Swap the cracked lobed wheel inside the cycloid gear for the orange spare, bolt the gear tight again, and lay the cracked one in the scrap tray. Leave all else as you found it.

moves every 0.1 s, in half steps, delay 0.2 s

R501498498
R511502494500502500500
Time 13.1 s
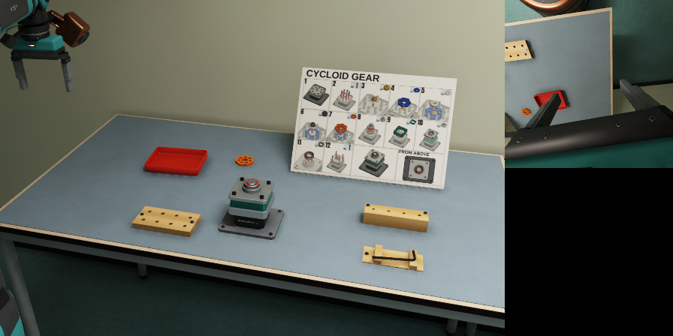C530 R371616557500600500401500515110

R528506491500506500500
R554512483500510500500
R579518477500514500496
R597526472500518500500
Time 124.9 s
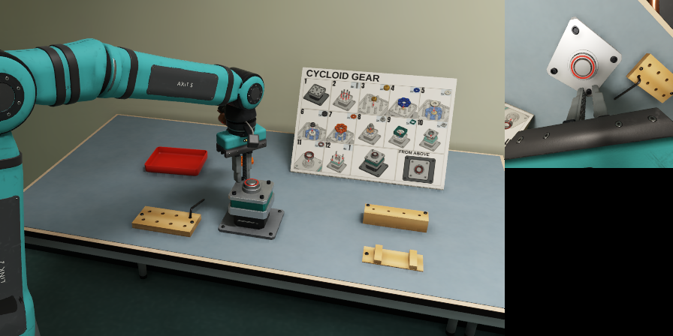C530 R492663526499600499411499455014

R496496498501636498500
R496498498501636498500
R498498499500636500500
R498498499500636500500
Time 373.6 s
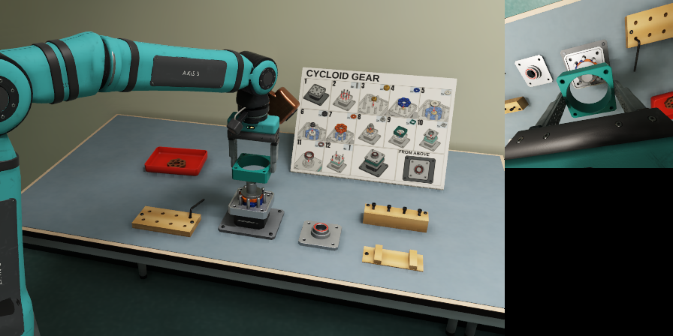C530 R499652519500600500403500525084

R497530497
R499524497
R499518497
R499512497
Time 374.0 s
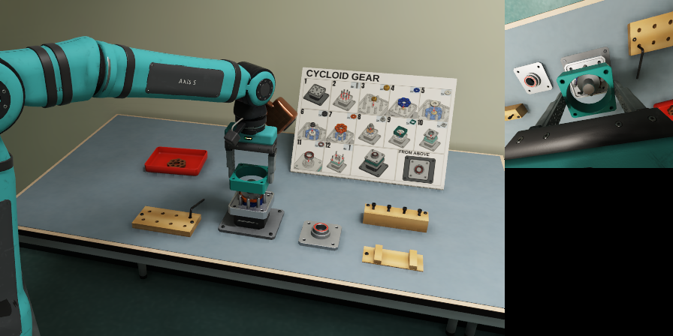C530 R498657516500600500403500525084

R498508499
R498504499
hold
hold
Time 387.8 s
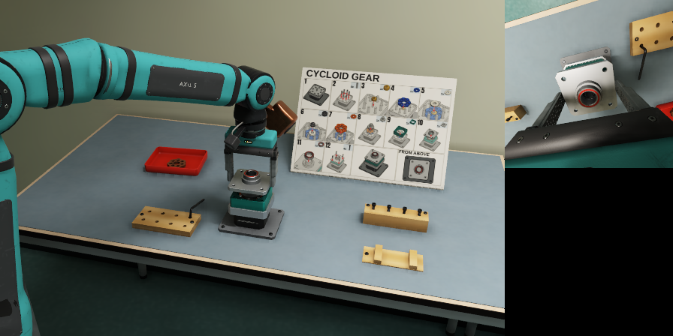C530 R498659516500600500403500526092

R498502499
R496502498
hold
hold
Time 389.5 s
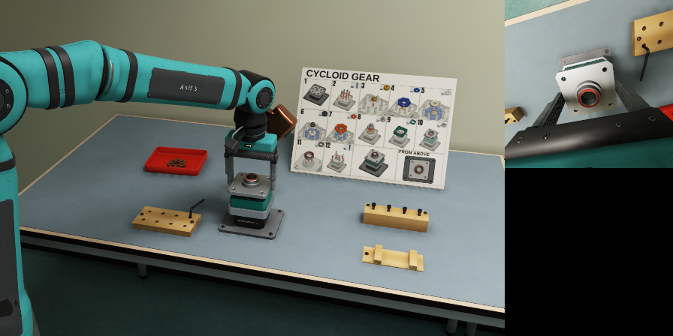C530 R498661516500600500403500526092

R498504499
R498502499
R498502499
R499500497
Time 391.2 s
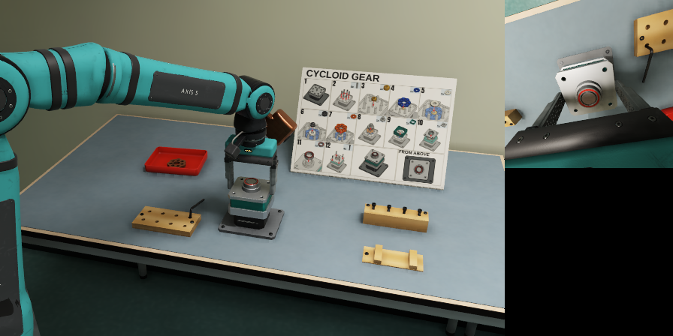C530 R498665516500600500403500526092

hold
R498500499
hold
hold
R498498499
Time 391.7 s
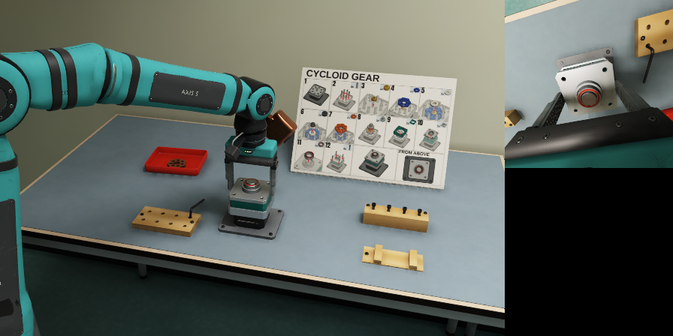C530 R498665516500600500403500525092

R498496499500500500514
R498496499500500500512
hold
hold
hold
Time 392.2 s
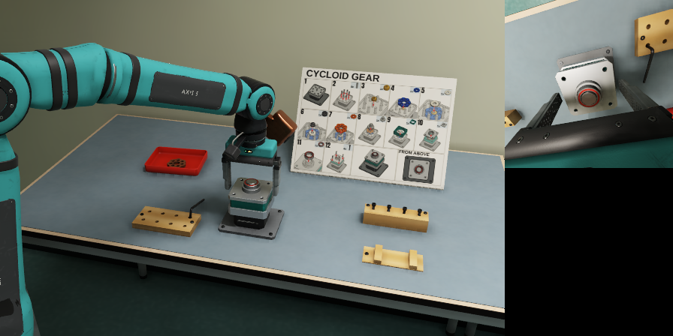C530 R498665516500600500403500525104

hold
R497484497
R499472497500500500497
R505454498500498500507
R518448499500498500481
R548454500
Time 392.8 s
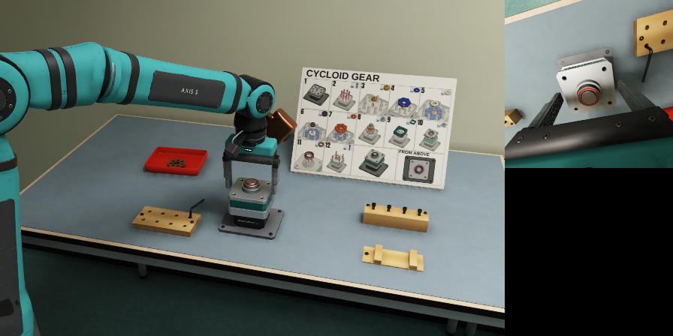C530 R498663516500600500403500525101

R580468499500500500469
R604488499
R616504501500500500488
R621514501
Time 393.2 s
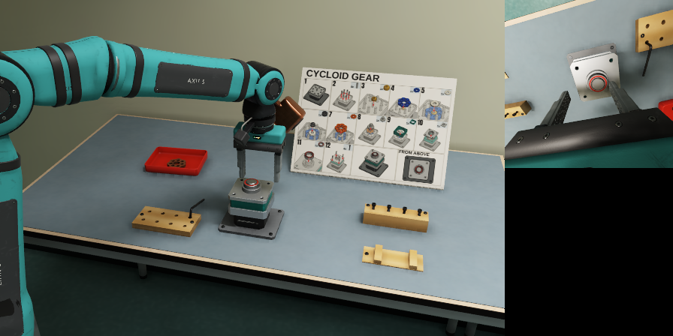C530 R505656516500600500403500525069

R624518502501500498488
R626520503
R627522501501500498488
R625524501
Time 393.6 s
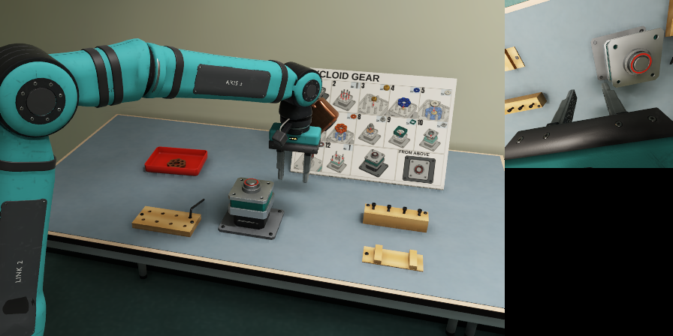C530 R525658517499600500403499525045

R624524498501500498489
R622524499
R614524497
R589524499
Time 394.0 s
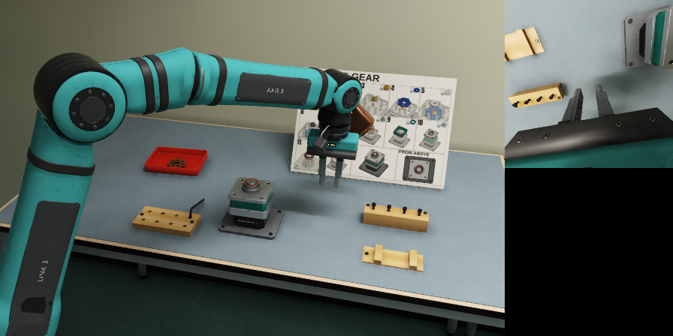C530 R547662517499600500403499525022

R561524497
R541524497
R535522496498500499497
R533524495
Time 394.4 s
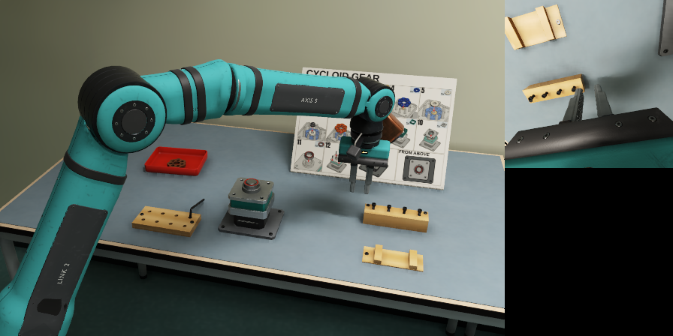C530 R564667517500600500403500525022

R532524497
R527520499
R520512500
R511506501
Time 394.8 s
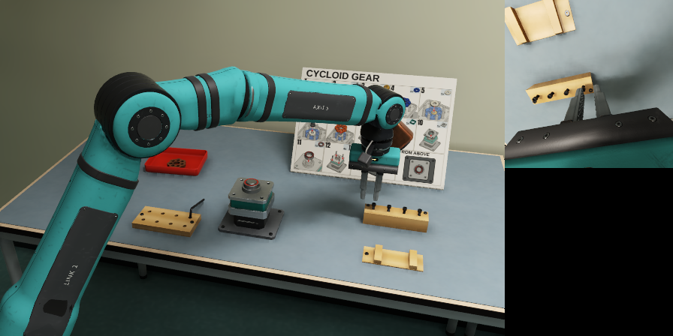C530 R570671517500600500403500525019

hold
R501498498
hold
hold
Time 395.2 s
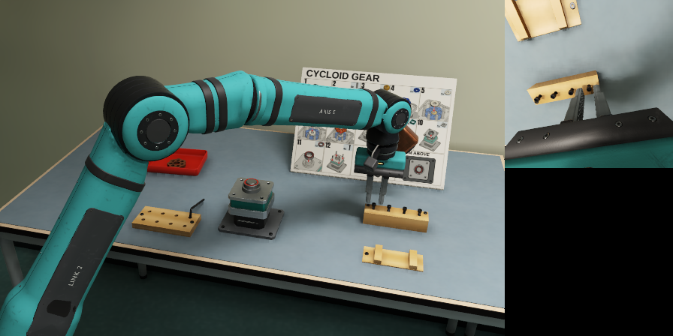C530 R573673517500600500403500525019

R496504498500500500497
R496508498500500500496
R496512498
R496512498
hold
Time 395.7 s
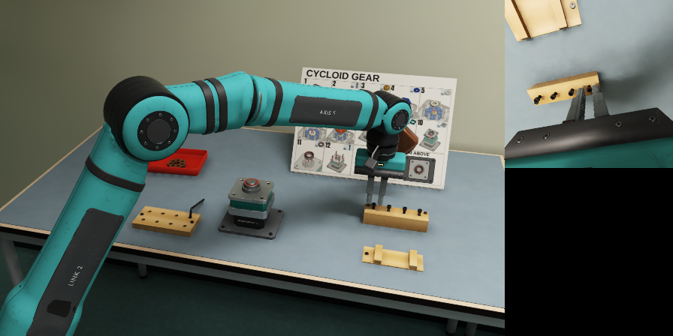C530 R573674517500600499403500525015

hold
hold
hold
R498496499503500499485
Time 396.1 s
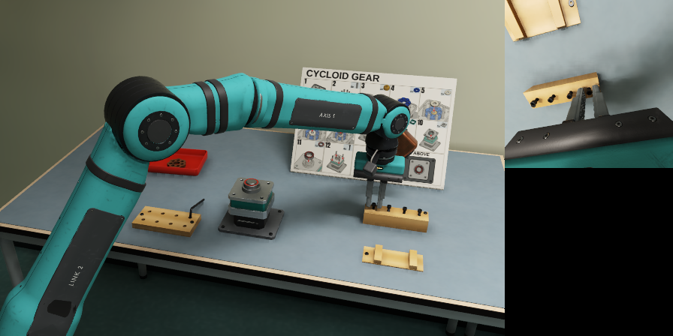C530 R572676517500600499403500525015

hold
hold
R498496499500500500500
hold
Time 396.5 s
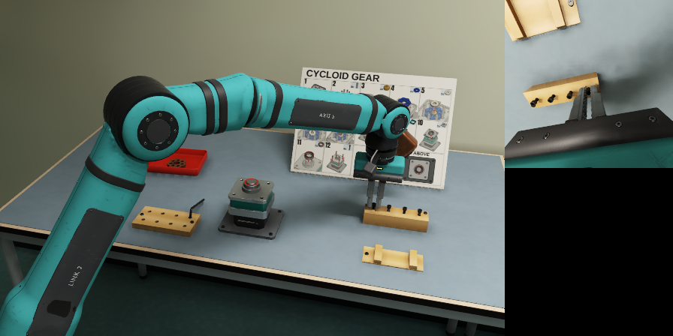C530 R572676517500600500403500525009

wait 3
R498494499
R498490499
R498484499
R496478498
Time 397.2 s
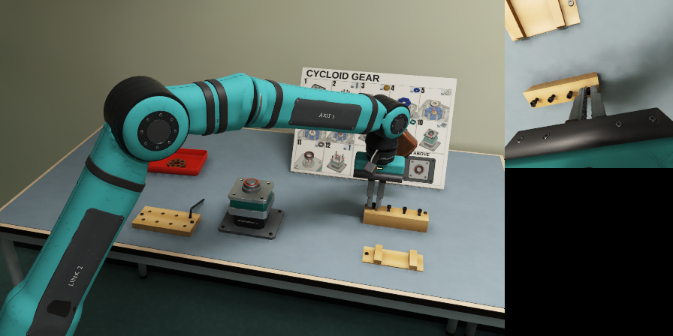C530 R572676517500600500403500525009

R496474498
R496470498
R496466498
R498462499
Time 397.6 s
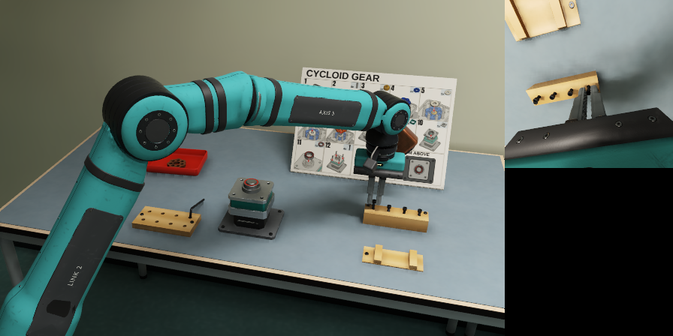C530 R572673517500600500403500525009

R498466499
R499472497
hold
R499490497
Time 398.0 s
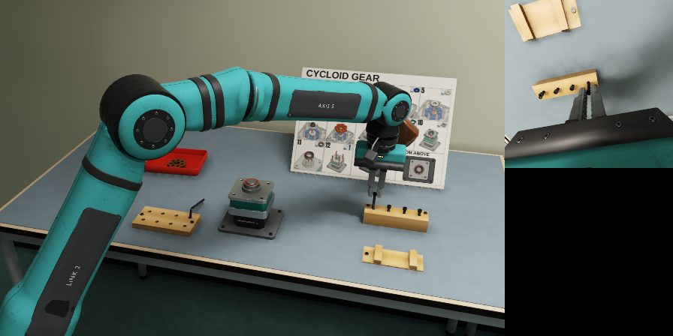C530 R572668517500600500403500525009

R498494499
hold
hold
R494484499
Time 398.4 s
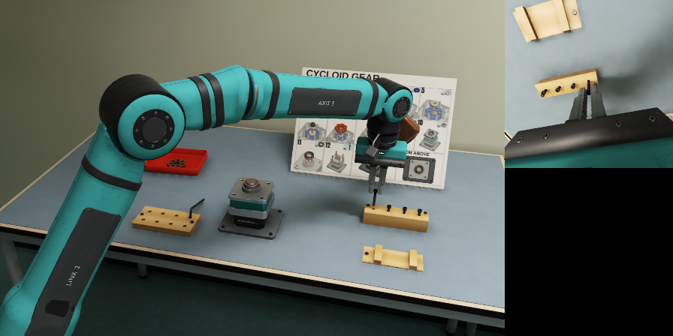C530 R572666517500600500403500525009

R487472499
R476450500
R463436498
R440436501
R415448503
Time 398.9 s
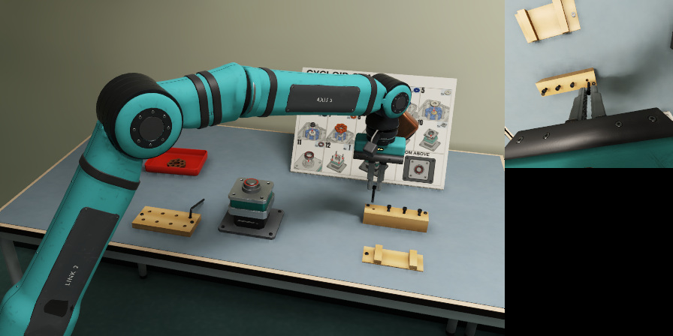C530 R571663517500600500403500525009

R395460504
R383468505
R377472509
R374474510
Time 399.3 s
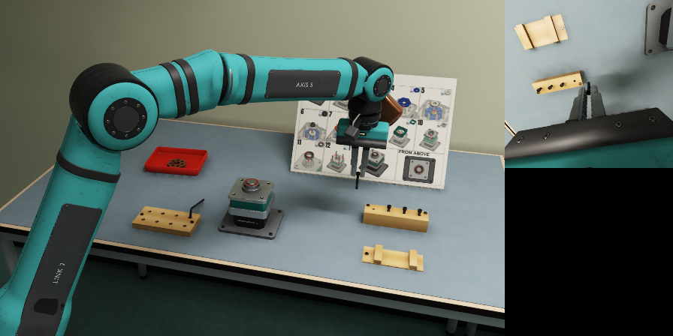C530 R558654517500600500403500525009

R372474509
R376474507
R387484505
R403494506
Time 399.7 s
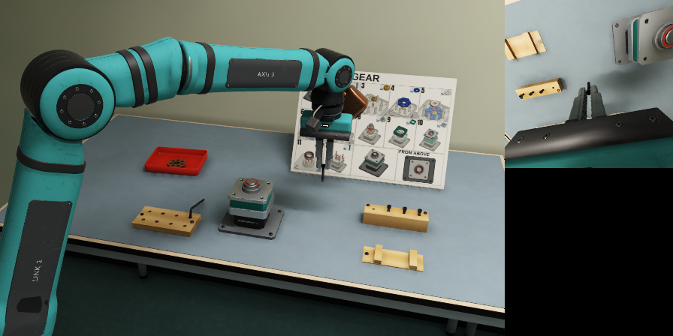C530 R538650519500600500403500525009

R418504506
R425508505
R428508504
R432506504
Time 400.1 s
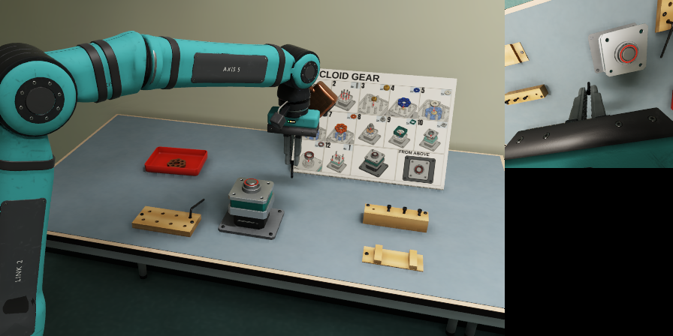C530 R521649520500600500403500525009

R450506503
R469510501
R487510500
R494508499
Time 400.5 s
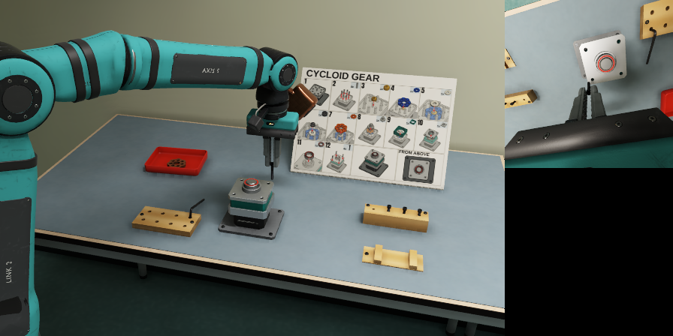C530 R509650521500600500403500525009

hold
hold
hold
R499500497
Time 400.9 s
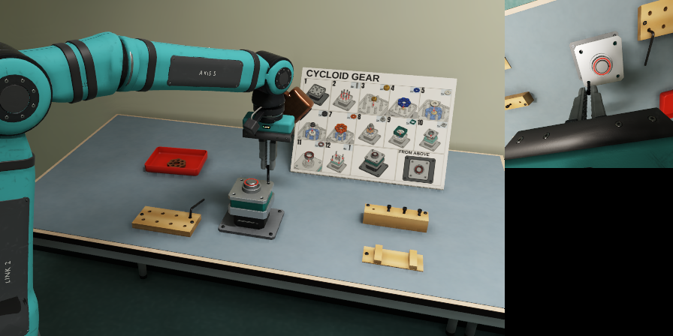C530 R508652521500600500403500525009

hold
R501502498
R500502500
hold
hold
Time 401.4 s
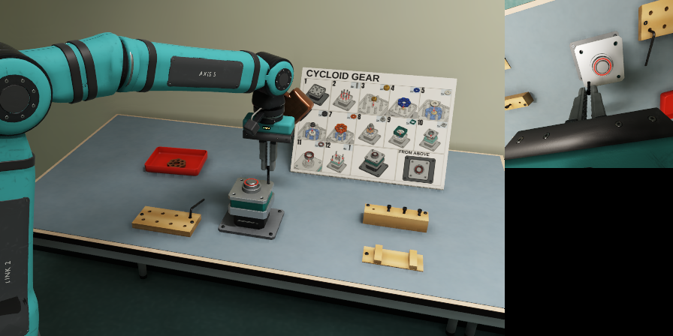C530 R508653521500600500403500525009

hold
R498498499
R498500499
R498502499
R498504499
R499504497
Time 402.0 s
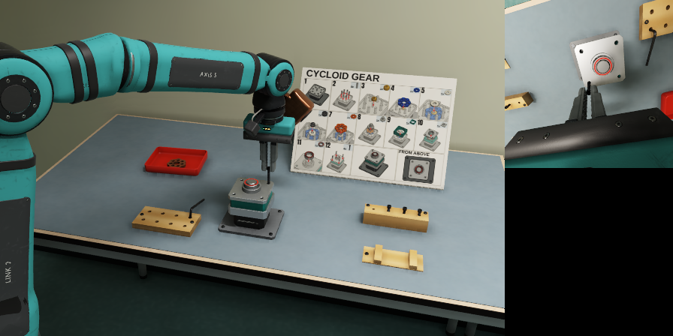C530 R508654522500600500403500525009

R499504497
hold
hold
hold
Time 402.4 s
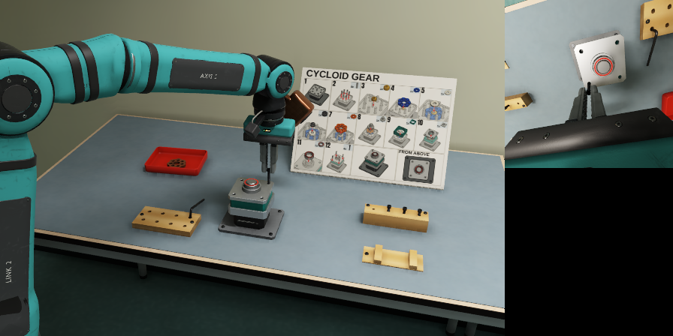C530 R508655522500600500403500525009

R498500499
R498504499
R498512499
R498516499
R498520499
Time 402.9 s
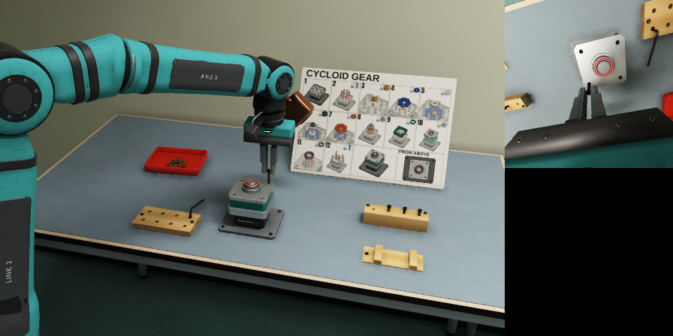C530 R508655522500600500403500525009

R498520499
R498520499
R498518499
R498514499
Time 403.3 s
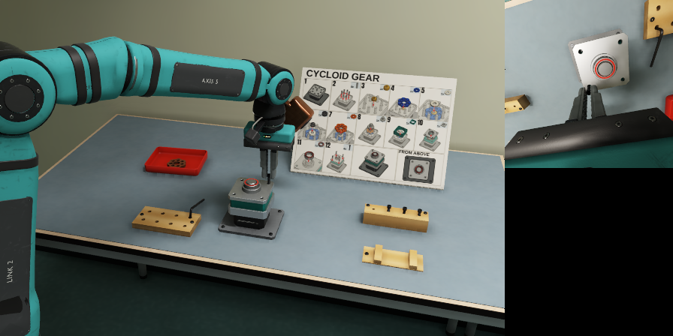C530 R508659522500600500403500525009

R498510499
R498506499
R498504499
hold
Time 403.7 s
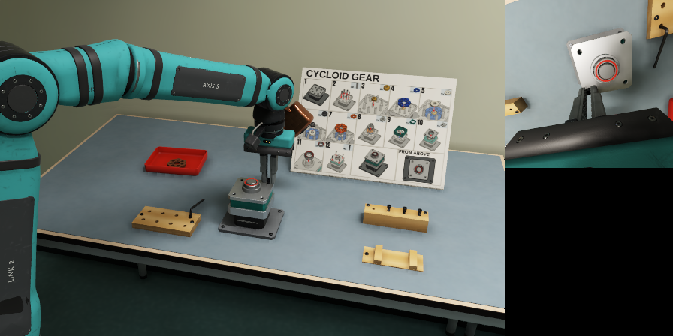C530 R508662522500600500403500525009

hold
R498502499500544500500
R498502499500586500500
R498502499500620500500
R499502497500630500500
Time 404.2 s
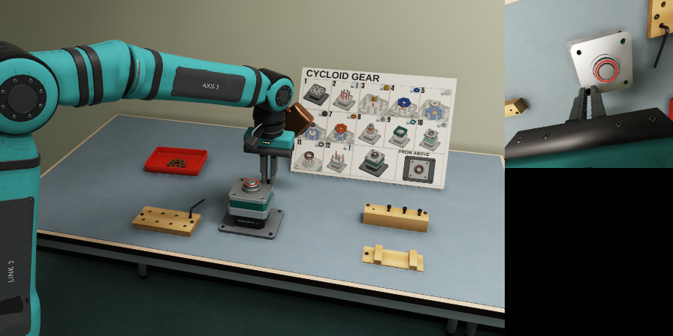C530 R508662522500600500404500530009

R499500497498634499500
R499500497498634499500
R498500499498634499500
R498500499498634499500
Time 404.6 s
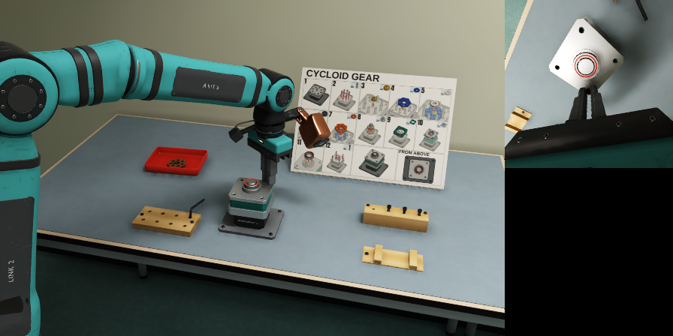C530 R508662522499600501448499585009

R498500499500634500500
R498500499500634500500
R498500499500634500500
R498500499500634500500
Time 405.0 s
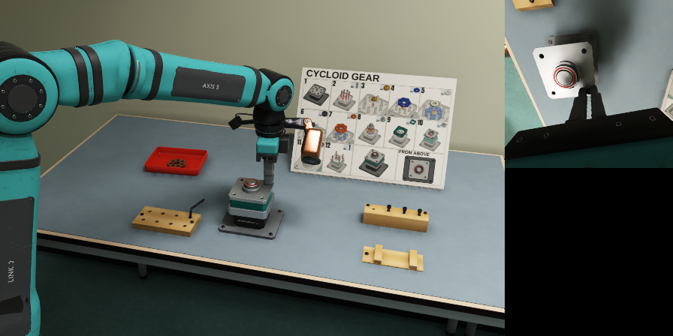C530 R509662522500600500523500597009

R498500499500634500500
R498500499500634500500
R498500499500634500500
R498500499500634500500
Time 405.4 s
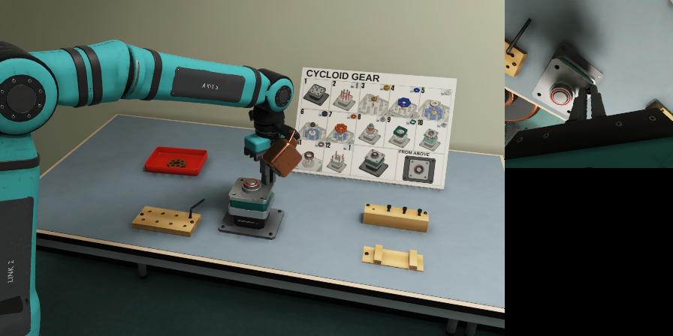C530 R509662522500600500585500552009

R498500499500634500500
R498500499502626501500
R498500499502590501500
R498500499502550501500
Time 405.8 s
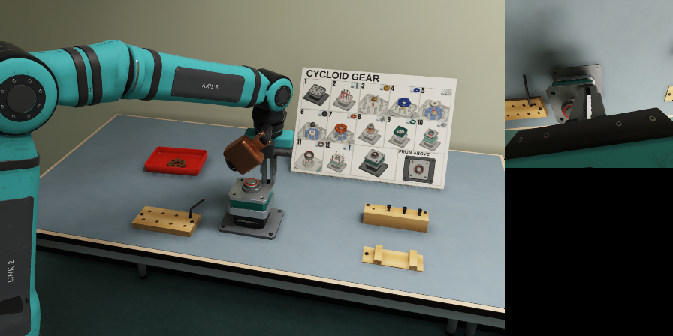C530 R509662522501600500597499477009

hold
hold
hold
R498500499500500500500
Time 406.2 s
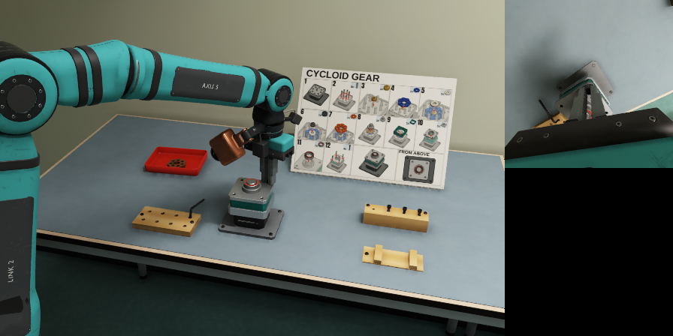C530 R509662522500600500581500441009

hold
R498498499
R498498499500500500514
R498498499500500500505
hold
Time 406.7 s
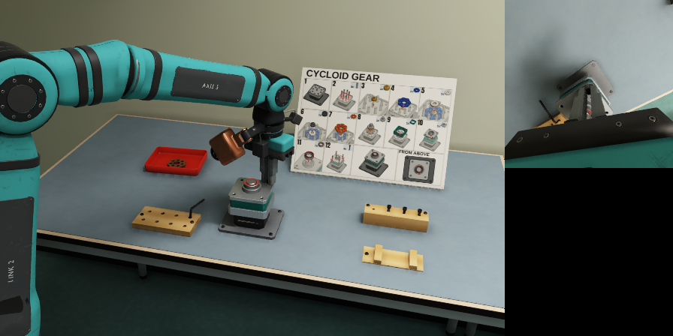C530 R509662522500600500581500441009

hold
R497496497500478500500
R499496497500438500500
R498496499500400500500
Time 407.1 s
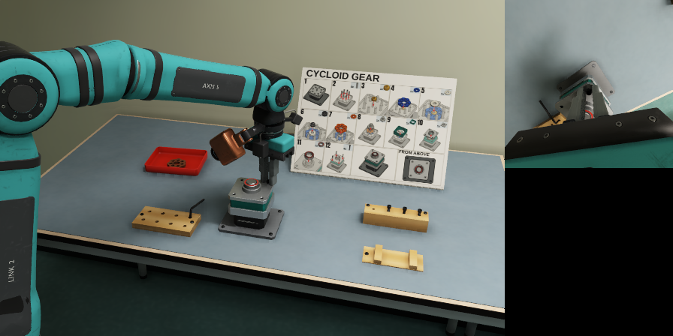C530 R509663522500600500581500441014

R498496499500380500500
R498498499500374500500
R498498499500372500500
R498498499501372498500
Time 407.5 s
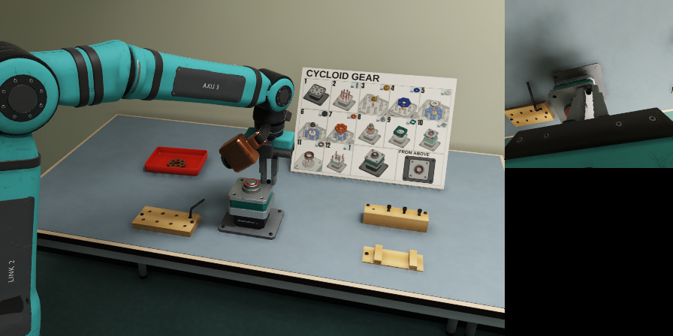C530 R509662522500600500599500484014

R498496499501372498500
R497496497501374498500
R499496497500374500500
R498498499500372500500
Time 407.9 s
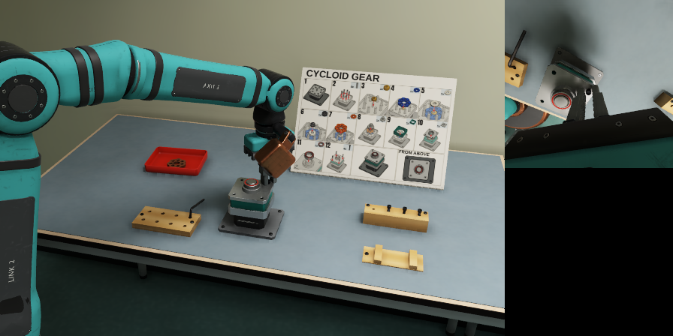C530 R509663522500600500583500555014

R498498499500372500500
R498498499501372498500
R498496499501372498500
R498496499501396498500
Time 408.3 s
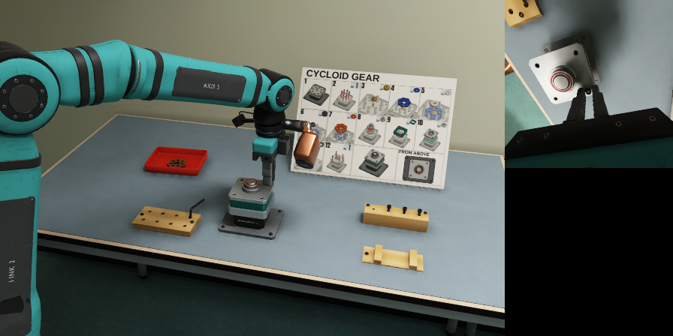C530 R509663522500600500523501597014

R498496499500436500500
R498498499502472501500
hold
hold
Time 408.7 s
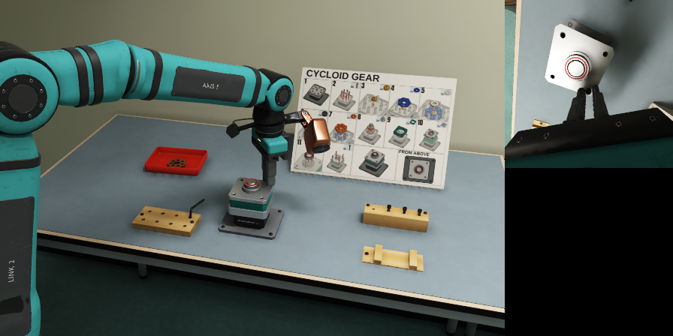C530 R509662522500600500461501592014

R497496497
R497496497500494500500
R497496497500456500500
R498498499500412500500
